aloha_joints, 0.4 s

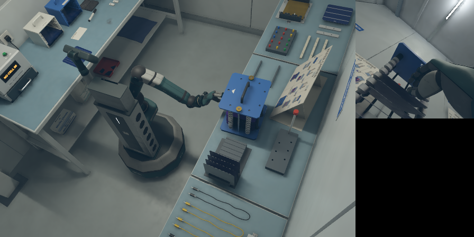R joints 87 15 111 -65 0, 108 -652 144, 5 -99 -14, 1 -14 99, 10, tips 15 34 124, 24 59 125, 7 59 125. Torso joints 237. Base. Camera -786 -1004 1564, 41 34 -85, 41 -90 -16
[1.520, 0.258, 1.936, -1.128, 0.001, 0.10, 0.015, 0.034, 0.124, 0.024, 0.059, 0.125, 0.007, 0.059, 0.125, 0.237, 0.000, 0.000, 0.000]

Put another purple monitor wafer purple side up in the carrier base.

[1.520, 0.268, 1.922, -1.124, 0.001, 0.10, 0.015, 0.035, 0.125, 0.024, 0.059, 0.125, 0.007, 0.059, 0.125, 0.237, 0.000, 0.000, 0.000]
